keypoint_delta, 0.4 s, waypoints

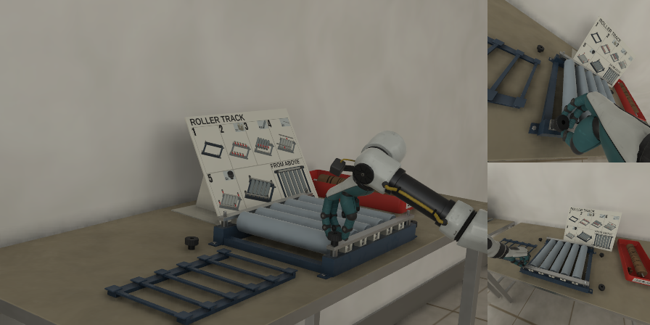R 227 443 1518, 1 100 1, -51 -1 86, 13, tips 13 32 123, 27 66 126, 6 53 122, -10 43 56, -22 42 51. Base. Camera 532, 1 19 98, 100 -5 0

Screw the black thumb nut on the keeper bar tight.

R495499496488500506504500486t509549471i492467487m498482491r500499500l501500500 B500500500
